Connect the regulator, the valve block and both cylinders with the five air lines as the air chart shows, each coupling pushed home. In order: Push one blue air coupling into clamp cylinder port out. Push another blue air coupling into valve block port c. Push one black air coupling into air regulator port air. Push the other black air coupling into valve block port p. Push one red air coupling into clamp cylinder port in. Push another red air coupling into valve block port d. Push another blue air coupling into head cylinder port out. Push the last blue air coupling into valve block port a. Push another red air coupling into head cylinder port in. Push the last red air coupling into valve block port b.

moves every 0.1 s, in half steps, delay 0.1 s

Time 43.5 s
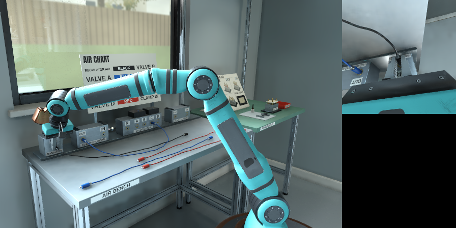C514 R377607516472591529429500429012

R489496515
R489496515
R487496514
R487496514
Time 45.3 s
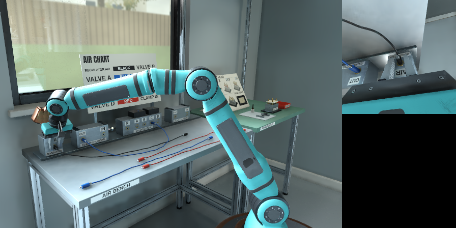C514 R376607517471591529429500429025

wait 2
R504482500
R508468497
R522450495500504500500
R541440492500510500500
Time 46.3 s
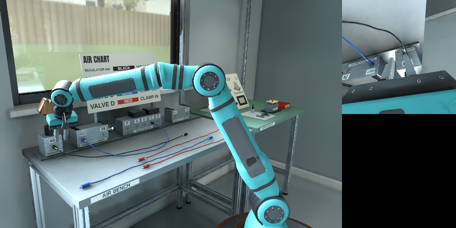C514 R388595517474591532422500438025

R631482560500540500500
R632488567500540500500
R631492573501540498500
R631494575501540498500
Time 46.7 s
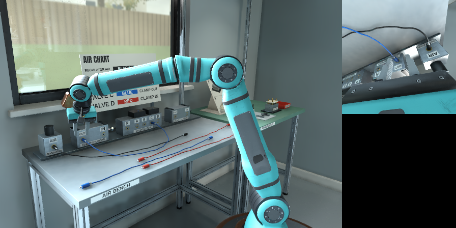C514 R411593528482591537409499458035

R630496577501540498500
R630498577501538498500
R629498579501538498500
R629498579501538498500
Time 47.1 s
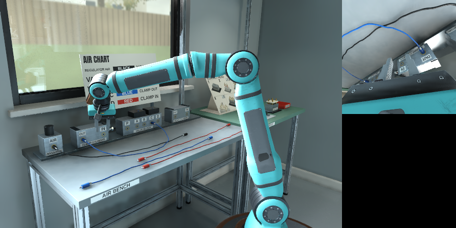C514 R432592540491591540402500479035

R626498580500538500500
R626500580500538500500
R625500582501538498500
R625500582501538498500
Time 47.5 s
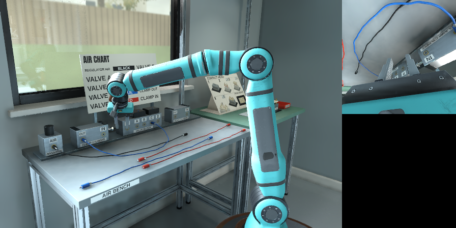C514 R449593551498591540400499497035

R625502582501538498500
R626502580500540500500
R626502580501540498500
R626504580501538498500
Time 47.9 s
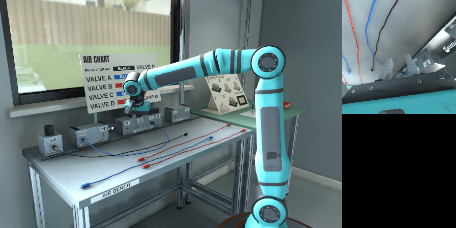C514 R471593566508591540402499521035

R624504581501538498500
R624506581500538500500
R624508579500538500500
R624510579501538498500
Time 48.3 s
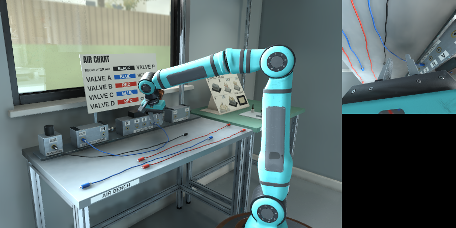C514 R488594577515592537408499539035

R622516575501538498500
R616520573501538498500
R602530565501534498500
R585538554501528498500
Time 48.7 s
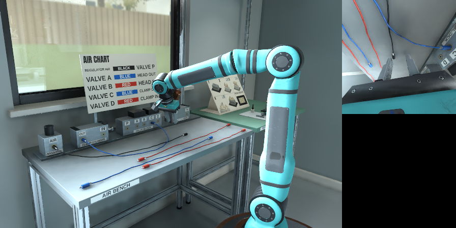C514 R507597589523592533418500557035

R567542542501522498500
R551540532501516498500
R534532522
R522524514
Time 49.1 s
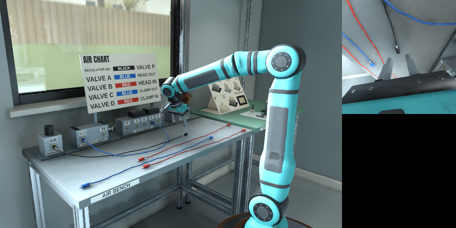C514 R518605596527591530426500567035

R512512508500502500500
R506506505
hold
hold
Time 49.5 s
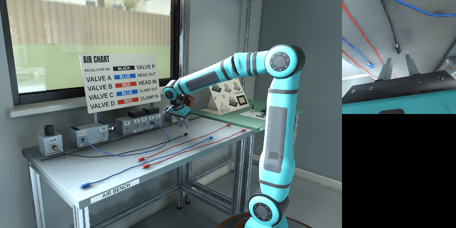C514 R520607598528591529427500568035

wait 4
R501498498
hold
hold
R503516499500500500492
R506534501
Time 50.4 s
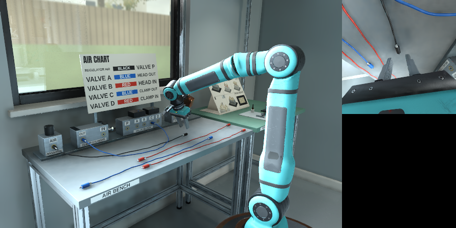C514 R520607598528591530427500568028

R508548502
R506550501
R504542502
R503532499
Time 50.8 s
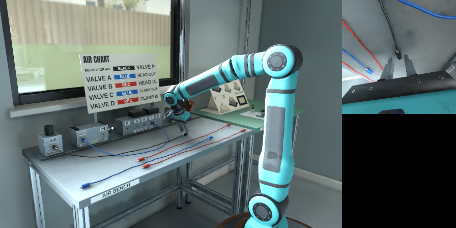C514 R521616598528591529427500568027

R503520499
R501510498
R500504500
hold
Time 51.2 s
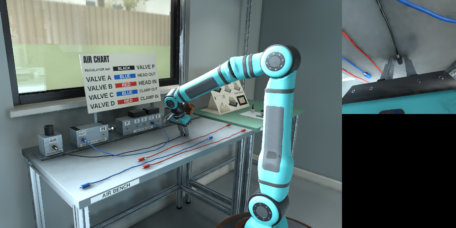C514 R521618598528591529427500568027

hold
R503498499502502501472
hold
hold
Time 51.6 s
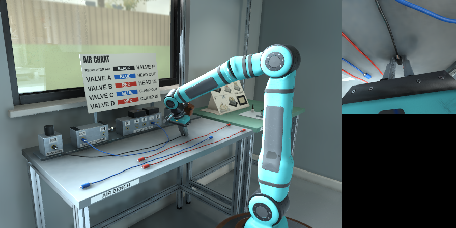C514 R521618598528591530427500569013

R501498498500500500500
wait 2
R501486498
R501472498500498500500
R493450497500494500500
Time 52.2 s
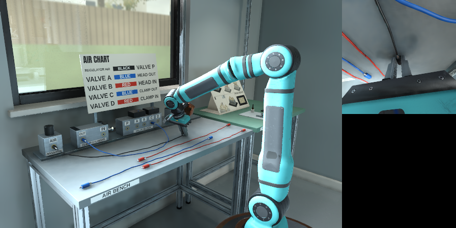C514 R521617598528591530427500568012

R484434493500486500500
R468426488500476500500
R456426482500464500500
R443434480500458500500
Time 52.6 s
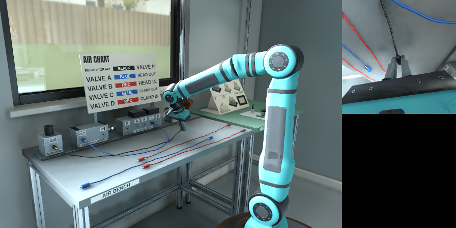C514 R516606596524591533420500560012

R437444478500454500500
R432456475500452500500
R428466474499452502500
R427474473499452502500
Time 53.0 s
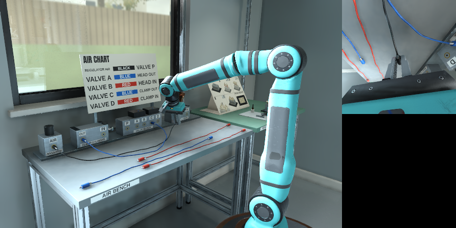C514 R507599593517591537408501540012

R425480472499452502500
R423486471501452503500
R419490470501452503500
R419492470499452502500
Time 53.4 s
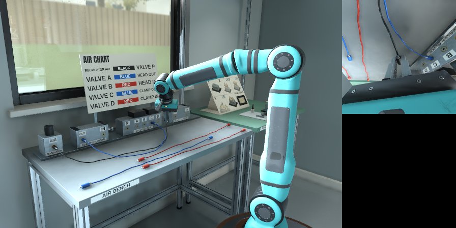C514 R493596588505591541401500510012

R417494469499452502500
R418498471500452500500
R418500471499452502500
R419502474499452502500
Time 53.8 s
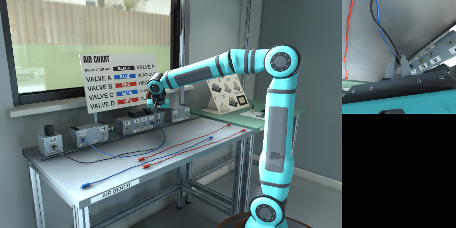C514 R479596584494591540401501484012

R419504474499452502500
R420508477499452502500
R421514479499452502500
R426520484499452502500
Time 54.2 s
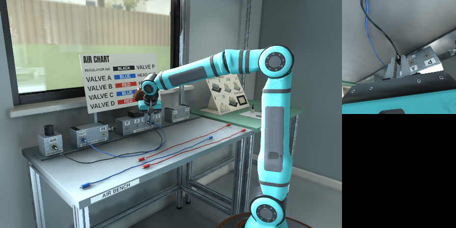C514 R468597580485591537408501461012

R430528490499454502500
R440532497499458502500
R448536503499464502500
R455536508499470502500
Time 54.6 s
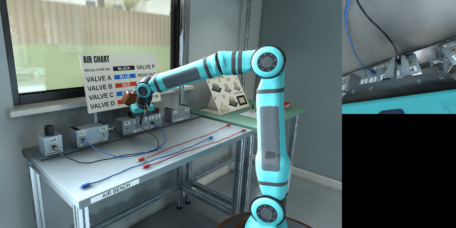C514 R457601579476592532421500439012

R462530511501478503500
R470522513502486501500
R481514513
R490506508
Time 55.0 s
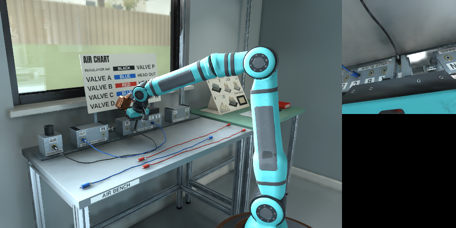C514 R450607580472591529429500430012

R495502506
hold
hold
hold
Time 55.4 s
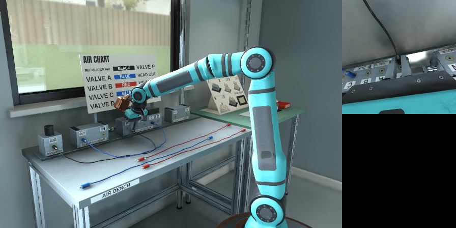C514 R449607582471591529429500430012

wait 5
R499496506
R497496512
R493496516
R491496516
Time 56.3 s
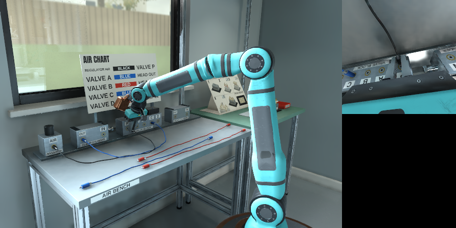C514 R448607583472591529429500430012

R492496514
R491496511
R491496511
R491496511
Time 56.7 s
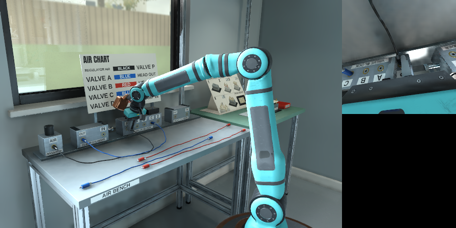C514 R446607585472591529429501429012

R489496515
R489496515501500503500
R489496515
R489496515
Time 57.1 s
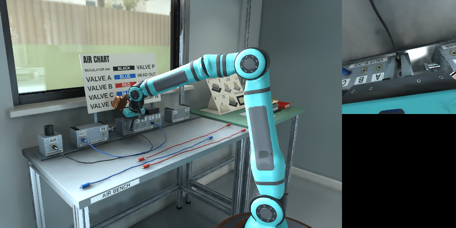C514 R445607586472592528429500429012

hold
hold
R501496503
R505496498
R506496496
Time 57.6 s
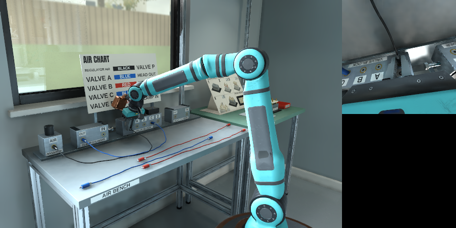C514 R445607586472592528429500429012

hold
hold
hold
R505496498500500500514
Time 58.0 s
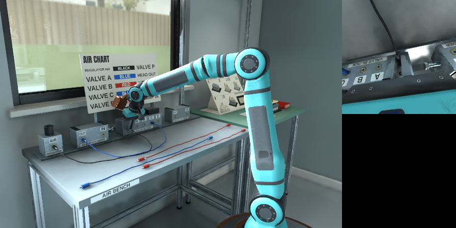C514 R445607586471591529429500429012

hold
hold
hold
hold
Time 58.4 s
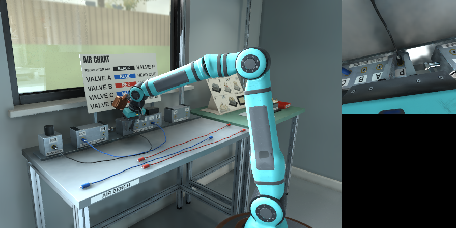C514 R445607586471591529429500429026

hold
R503484497
R507470494
R511452485500492500500
R515444472500484500500
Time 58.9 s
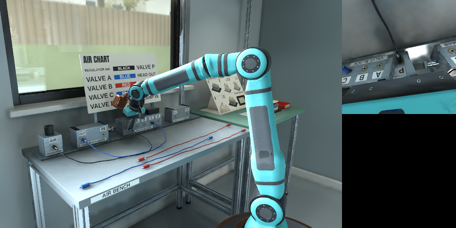C514 R446604585470591529430500429026

R518442456500472500500
R522446442500462500500
R525456432500454500500
R527466427500452500510
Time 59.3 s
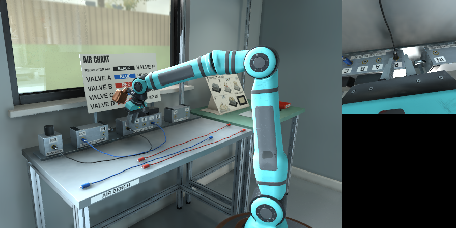C514 R449595576465591522447500415026

R529476423498450499500
R530482421498450499500
R530488419498450499500
R530490419500450500500
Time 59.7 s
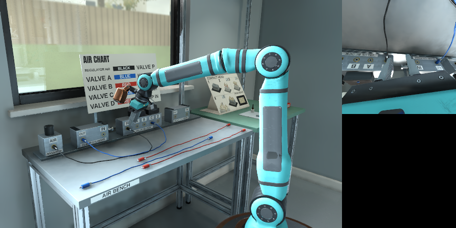C514 R453592565461591513469501405036

R530492419499450502500
R530494419499450502500
R530496419498450499500
R531498417498450499500
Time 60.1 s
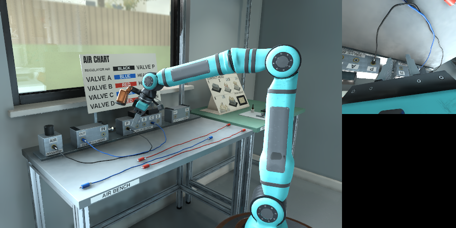C514 R458592552459591502497501400036

R531502417498450499500
R532504420498450499500
R531506422498450499500
R531508422498450499500
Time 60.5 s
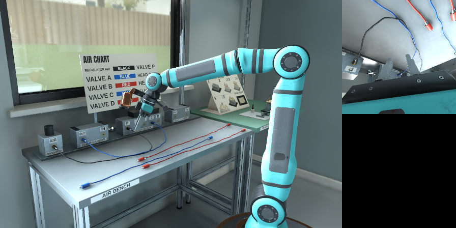C514 R463593537461591489528500404036

R530514424498450499500
R533520427500450500500
R531528433500452500500
R531534437498454499500
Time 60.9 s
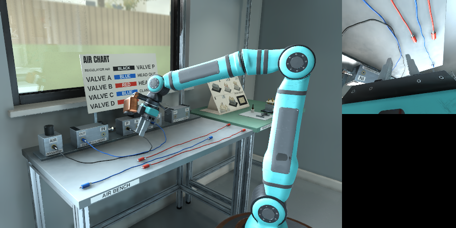C514 R467596527465591480551501414036

R528538444498458499500
R523538454498462499500
R518538460498468499500
R513534466498474499500
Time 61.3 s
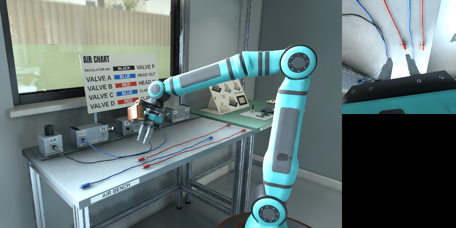C514 R471603518471591472570500428036

R505528474
R501520483500492500500
R498512490
hold
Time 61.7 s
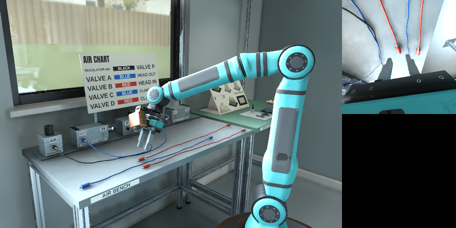C514 R471606515473591470573500432036

hold
R501498498
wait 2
R500516496500500500492
R496532494500502500500
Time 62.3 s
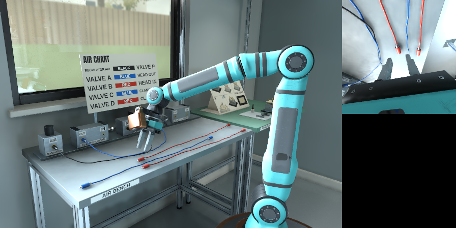C514 R471607515473591470573500432034

R497546492
R498548495
R500542496500502500500
R501532498
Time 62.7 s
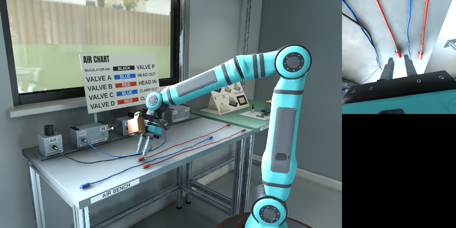C514 R470614514472591471573500431028

R503520499
R502512501
hold
hold
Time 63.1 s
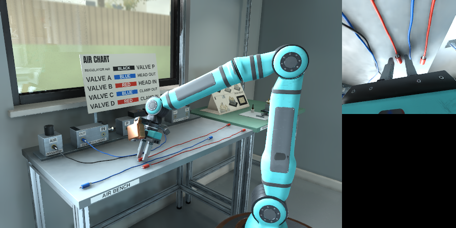C514 R470618514472592471572500431028

hold
R503498499499500502472
hold
hold
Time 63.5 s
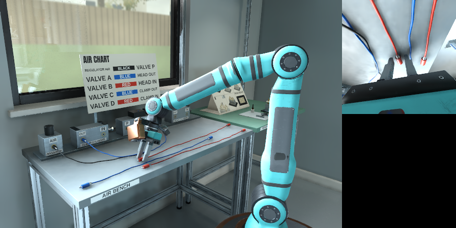C514 R470618514472591470572500431013

R502496501500500500500
hold
hold
hold
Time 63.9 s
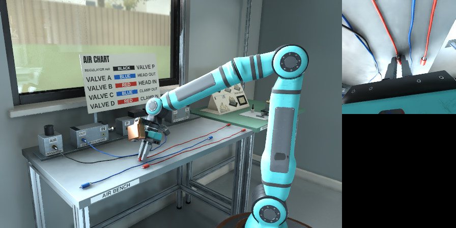C514 R470618514472591470572500431013

R503484499
R500470500500502500500
R496450505500508500500
R489436510500516500500
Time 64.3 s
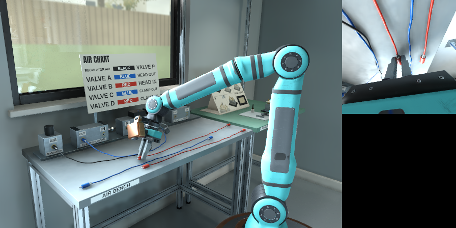C514 R470613514471591471571500429013

R480430519500526500500
R470432528500536500500
R464440534502544501500
R461448537502548501500
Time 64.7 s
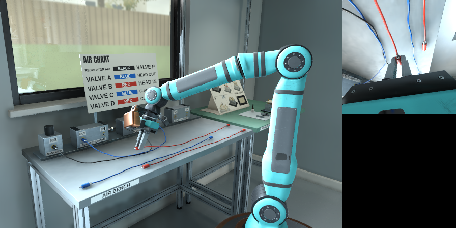C514 R466604518468592476558499418013

R458456540502550501500
R455462541499550502500
R451470544499550502500
R453476545502550501500
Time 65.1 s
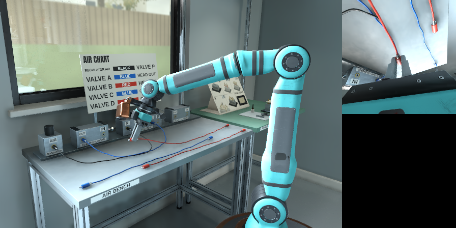C514 R457598526462592487530499405013

R451482546502550501500
R450486547502550501500
R447490548502548501500
R446494550502548501500
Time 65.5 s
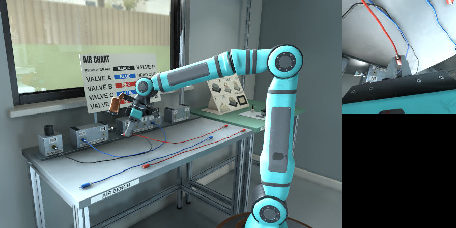C514 R449596533460592499503500400013

R447496548502550501500
R449500549502550501500
R449500549501550503500
R449504549500550500500
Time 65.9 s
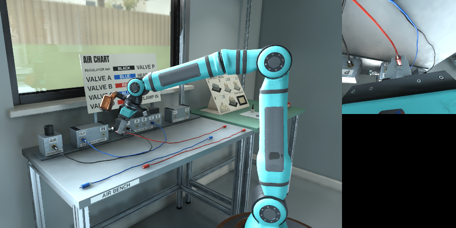C514 R441596540461592509478500402013

R450506547500550500500
R452514546500548500500
R454520543502548501500
R460526539502546501500
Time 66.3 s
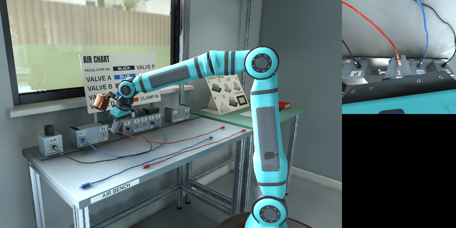C514 R433598548465592519452500412013

R465532533502542501500
R471534529502538501500
R474534528502530501500
R475528526500524500500
